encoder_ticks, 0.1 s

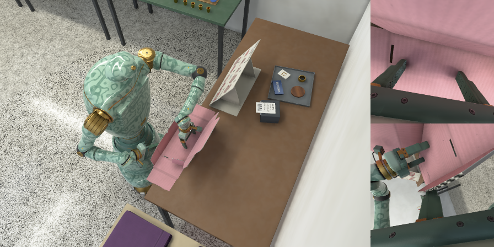R joints -21 14 3 140 95 -81 53, 311 -104 68, 37 86 -36, -14 -33 -93, 0. L joints 89 20 -101 105 94 -94 118, 452 41 16, 15 0 -99, 1 -100 0, 100. Torso joints 258. Base. Camera 984 -718 1715, -31 42 -85, 87 48 -7
1810,2207,2086,3640,3134,1130,2647,0,3056,2273,900,3242,3119,978,3391,100,258,0,0,2048

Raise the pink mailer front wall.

1947,2293,2021,3639,3097,1062,2825,0,3038,2270,894,3231,3097,990,3385,100,257,0,0,2048
